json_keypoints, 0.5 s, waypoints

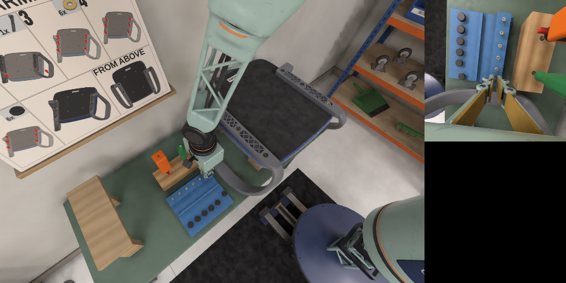R 379 -667 61, 0 0 -100, -1 -100 0, 9. Base. Camera 544 -409 841, -31 -39 -87, -78 63 -1
{"arm": {"points": [378.2, -667.6, 180.7, 378.7, -652.7, 60.7, 378.4, -682.1, 60.7]}, "base": [0.0, 0.0, 0.000]}

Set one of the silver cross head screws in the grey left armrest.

{"arm": {"points": [318.1, -687.5, 359.6, 318.4, -677.2, 239.6, 318.3, -697.3, 239.6]}, "base": [0.1, -0.1, 0.000]}
